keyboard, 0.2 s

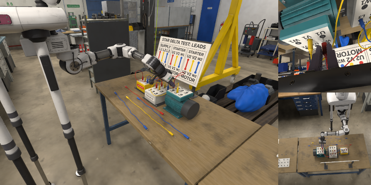R 212 416 882, 61 74 29, -45 1 89, 12. Base. Camera 610, 0 47 88, 100 1 0

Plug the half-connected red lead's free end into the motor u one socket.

> f6 s1 x12
